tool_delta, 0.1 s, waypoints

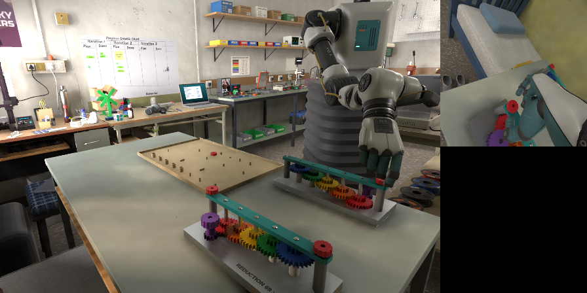R 342 252 518, -2 100 1, -32 0 -95, 28, tips 15 17 108, 16 77 108, 7 44 68, -10 42 60, -22 40 54. Base. Camera 1160, -1 30 95, 100 3 0

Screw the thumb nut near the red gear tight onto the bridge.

R500499500500500500499t501501499i500499500m500500504r500499503l500499502 B500500500
